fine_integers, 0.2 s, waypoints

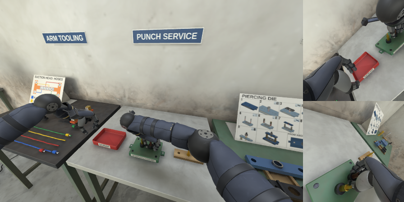R 574 36 48, 0 0 -100, 25 -97 0, 21, tips 15 28 125, 21 65 126, 3 64 126, -13 63 121, -28 64 110. L 556 340 163, 0 0 -100, -93 38 0, 30, tips 15 -24 124, 24 -70 126, 6 -69 125, -10 -40 66, -21 -39 60. Base. Camera 141 6 547, 89 5 -46, 6 -100 0
57437,3576,4750,-31158,-3919,-56,2149,1495,2801,12533,2101,6520,12593,342,6381,12618,-1266,6336,12147,-2805,6417,10957,55594,34043,16259,17488,-26064,-8,3033,1473,-2421,12398,2365,-6973,12552,586,-6936,12534,-1043,-4001,6621,-2093,-3918,5954,0,0,0

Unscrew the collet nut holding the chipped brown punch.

57453,3605,4733,-31067,-4601,-53,542,1593,4111,12075,2102,5810,12391,446,6315,12448,-1266,5913,12146,-2798,6060,10955,55605,34047,16252,17489,-26064,-11,3047,1469,-2385,12435,2360,-6959,12511,583,-6955,12540,-1060,-4009,6631,-2033,-3917,5962,2,0,0
